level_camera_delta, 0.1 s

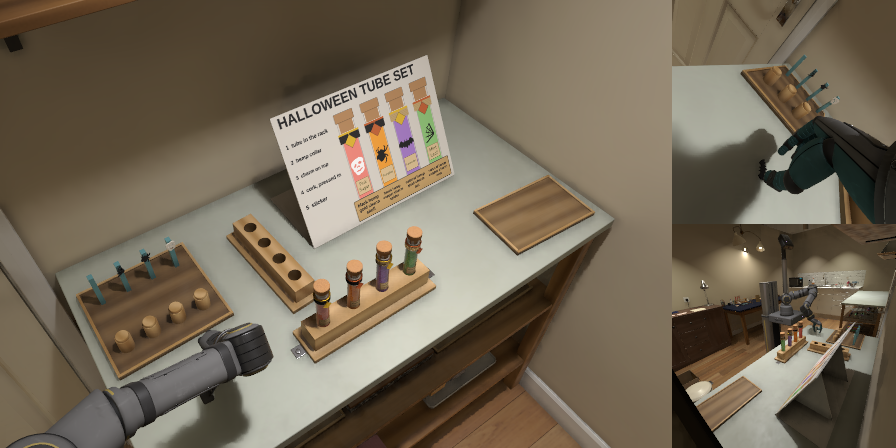R -211 924 496, -1 100 1, -65 -2 76, 16, tips 13 19 104, 13 59 105, 6 37 62. Base. Camera 960, 0 74 67, 100 0 0

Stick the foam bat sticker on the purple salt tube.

R500503501501473502500t500500500i500500500m500500500 B500500500
